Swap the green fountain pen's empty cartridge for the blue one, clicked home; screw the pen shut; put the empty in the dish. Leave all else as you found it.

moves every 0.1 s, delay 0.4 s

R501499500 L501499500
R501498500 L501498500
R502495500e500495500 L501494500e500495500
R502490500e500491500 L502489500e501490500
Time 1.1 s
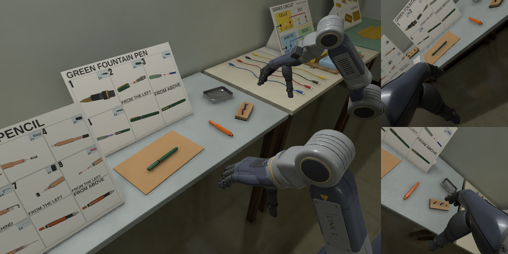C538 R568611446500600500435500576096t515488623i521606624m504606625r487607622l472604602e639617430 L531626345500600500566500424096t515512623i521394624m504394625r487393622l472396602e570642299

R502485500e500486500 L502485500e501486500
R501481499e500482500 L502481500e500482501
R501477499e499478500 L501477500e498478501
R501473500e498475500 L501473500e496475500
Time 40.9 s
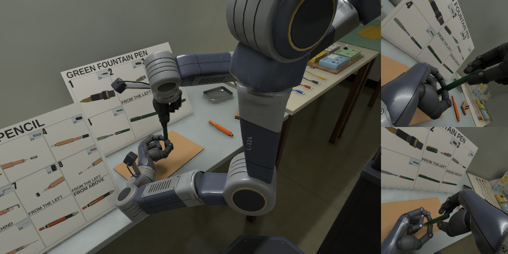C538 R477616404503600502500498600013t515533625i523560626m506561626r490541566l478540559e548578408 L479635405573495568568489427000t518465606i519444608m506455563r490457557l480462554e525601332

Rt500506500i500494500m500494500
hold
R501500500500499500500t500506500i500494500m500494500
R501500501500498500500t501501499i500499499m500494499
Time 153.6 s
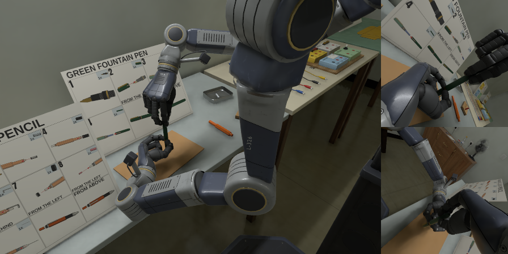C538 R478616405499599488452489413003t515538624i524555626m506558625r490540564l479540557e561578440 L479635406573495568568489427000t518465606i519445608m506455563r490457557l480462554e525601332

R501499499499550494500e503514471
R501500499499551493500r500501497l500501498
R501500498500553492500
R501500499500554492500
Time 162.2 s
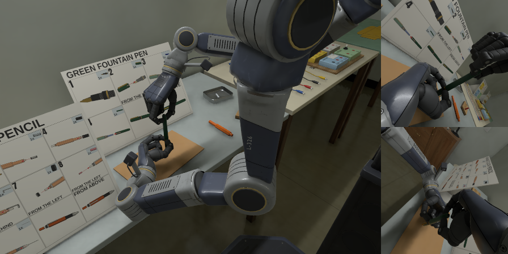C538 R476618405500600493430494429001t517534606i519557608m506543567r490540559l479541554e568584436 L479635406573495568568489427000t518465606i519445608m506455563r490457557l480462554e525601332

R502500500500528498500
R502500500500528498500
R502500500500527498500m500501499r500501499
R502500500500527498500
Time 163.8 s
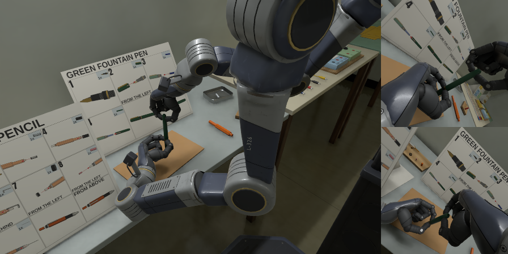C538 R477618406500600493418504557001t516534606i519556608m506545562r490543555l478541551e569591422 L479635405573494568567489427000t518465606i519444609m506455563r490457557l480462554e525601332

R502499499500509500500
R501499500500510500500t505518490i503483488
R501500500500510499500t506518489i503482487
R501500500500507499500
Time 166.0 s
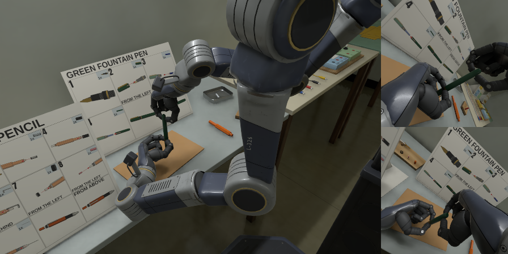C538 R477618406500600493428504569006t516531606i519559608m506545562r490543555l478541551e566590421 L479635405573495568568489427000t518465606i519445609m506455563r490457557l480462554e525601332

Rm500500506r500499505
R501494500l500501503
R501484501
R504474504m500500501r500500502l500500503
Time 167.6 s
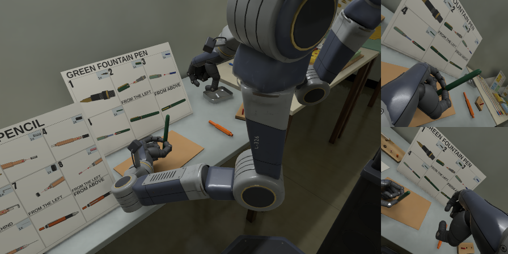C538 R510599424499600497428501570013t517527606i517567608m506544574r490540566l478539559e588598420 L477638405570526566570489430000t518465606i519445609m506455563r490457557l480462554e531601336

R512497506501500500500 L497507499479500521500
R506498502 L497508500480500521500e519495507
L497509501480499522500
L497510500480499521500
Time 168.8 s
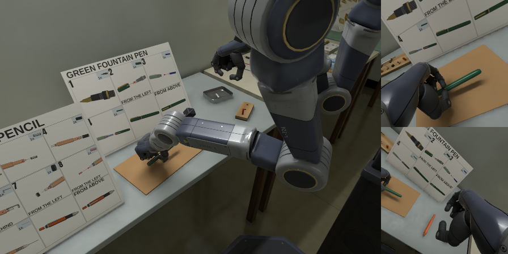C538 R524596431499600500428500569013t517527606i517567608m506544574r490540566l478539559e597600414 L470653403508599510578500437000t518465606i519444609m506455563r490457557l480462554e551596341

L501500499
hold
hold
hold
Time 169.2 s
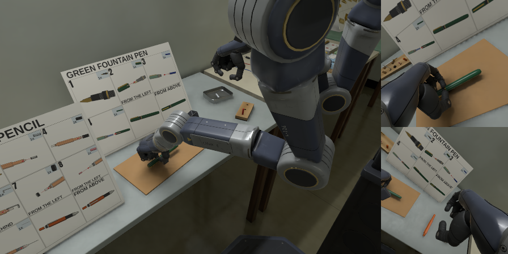C538 R524596431499600500428500569013t517527606i517567608m506544574r490540566l478539559e597600414 L470655403505600506578500437000t518465606i519444609m506455563r490457557l480462554e552595342

L500500498
hold
L500500499
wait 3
L500502500501500500500
L500504500502501499500
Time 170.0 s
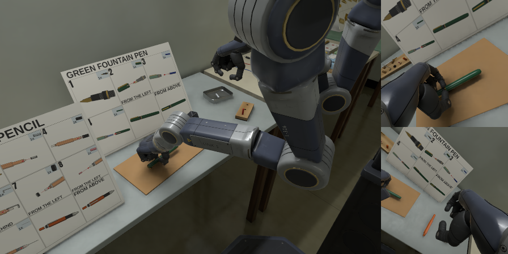C538 R524596431499600500428500569013t517527606i517567608m506544574r490540566l478539559e597600414 L470655403505600506578500437000t518465606i519444609m506455563r490457557l480462554e552595341

L500505499
L500505499
L501505499e500500503
L501505499
L501505500
L501499499
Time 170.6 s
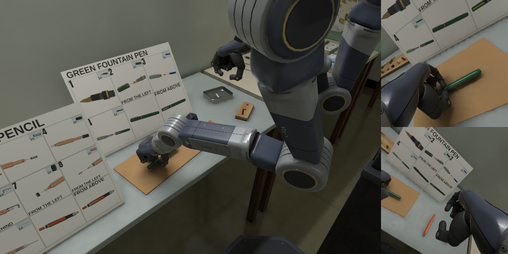C538 R524596431499600500428500569013t517527606i517567608m506544574r490540566l478539559e597600414 L470657403506600507577500437000t518465606i519444609m506455563r490457557l480462554e551596341

hold
hold
hold
L501499500
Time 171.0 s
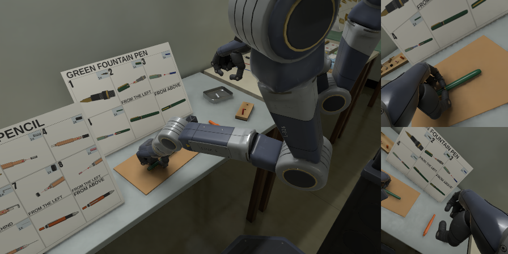C538 R524595431499600500428500569013t517527606i517567608m506544574r490540566l478539559e597600414 L470659403505600507577501437000t518465606i519445608m506455563r490457557l480462554e551596341

hold
Lt502486492i502514491l499500500
Lt501495498i501505498l499500500
Lt500501500i500499500l501500500
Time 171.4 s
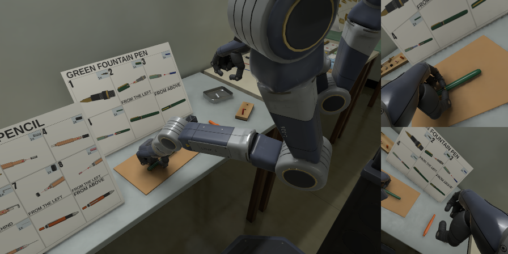C538 R524596431499600500428500569013t517527606i517567608m506544574r490540566l478539559e597600414 L470658403506600507577500437000t518465606i519445608m506455563r490457557l480462554e551596341

Lt500502500i500498500l501500500
Lt500504500i499497500
Lt500505500i499496499
Lt499511501i498486499m500501505r500501502l500500503
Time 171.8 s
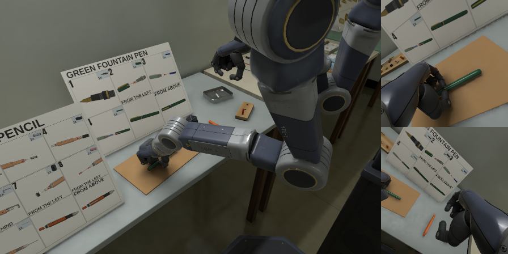C538 R524596431499600500428500569013t517527606i517567608m506544574r490540566l478539559e597600414 L470658403506600507577500437001t518465606i520445609m506455563r490457557l479462554e551596341

Li498488499m500500506r500502506
Lt499505500m500500506r500502506
Li499498500m500500506r500501503l500500502
L500498500m500501505r500500502
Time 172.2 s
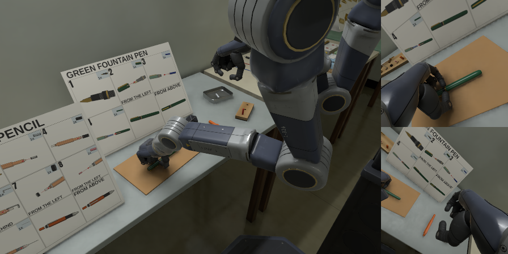C538 R524596431499600500428500569013t517527606i517567608m506544574r490540566l478539559e597600414 L470658403506600507577500437008t518470606i519440608m506455563r490457557l479462554e551596341

L501492499m500501504r500500502
L501484499r500501503l500499501
L501478499r500500502
L500473498r500500502l500499501
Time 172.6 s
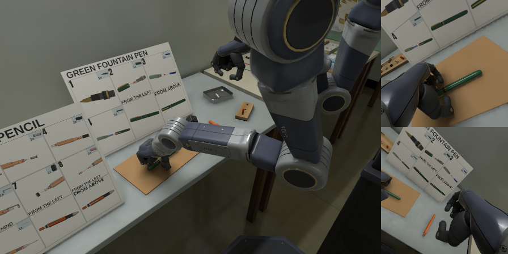C538 R524596431499600500428500569013t517527606i517567608m506544574r490540566l478539559e597600414 L470658403506600507577500437020t517477607i517429608m506456570r490459562l479462557e551596341

L499467494
L498464487e503499502
L497466478e505498503
L496470473e504498502
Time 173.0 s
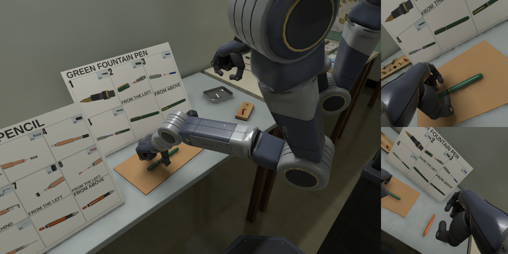C538 R524596431499600500428500569013t517527606i517567608m506544574r490540566l478539559e597600414 L470651402506600507577500437019t517477606i517429608m506457574r490460565l478461558e553595341

L497475473
L497480476
L498484480
L498488484
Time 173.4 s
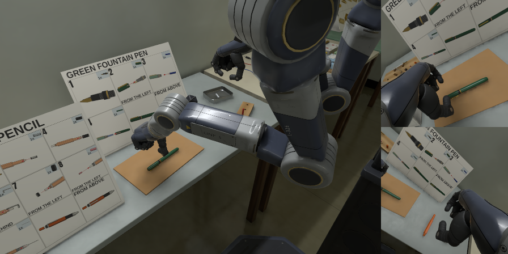C538 R524596431499600500428500569013t517527606i517567608m506544574r490540566l478539559e597600414 L469638397505600507577501437019t517477606i517429608m506457574r490460566l478461559e554594342

L498491489
L499494493
L500497496
hold
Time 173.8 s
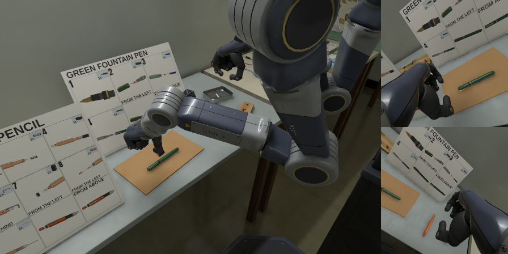C538 R524596431499600500428500569013t517527606i517567608m506544574r490540566l478539559e597600414 L467628386505600507577501437019t517477606i517429608m506457574r490460566l478461559e555594343

hold
hold
hold
hold
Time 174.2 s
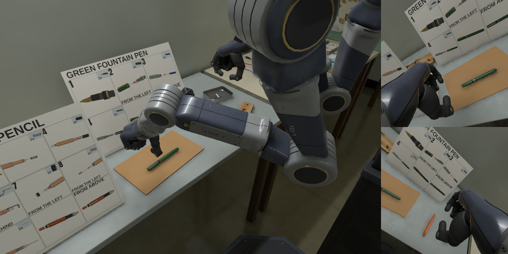C538 R524596431499600500428500569013t517527606i517567608m506544574r490540566l478539559e597600414 L467626384506600507577500437019t517477606i517429608m506457574r490460566l478461559e554594343

hold
hold
hold
hold
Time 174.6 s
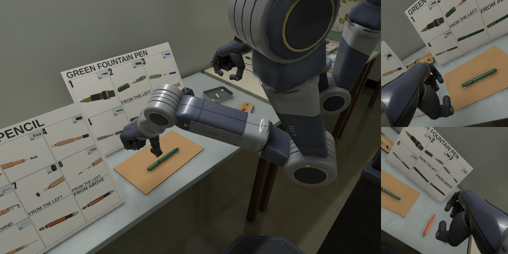C538 R524596431499600500428500569013t517527606i517567608m506544574r490540566l478539559e597600414 L467626384506600507577500437019t517477606i517429608m506457574r490460566l478461559e554594343

hold
hold
hold
hold
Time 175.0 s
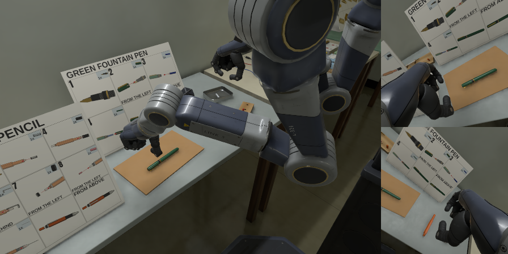C538 R524596431499600500428500569013t517527606i517567608m506544574r490540566l478539559e597600414 L467626384506600507577500437019t517477606i517429608m506457574r490460566l478461559e554594343

done
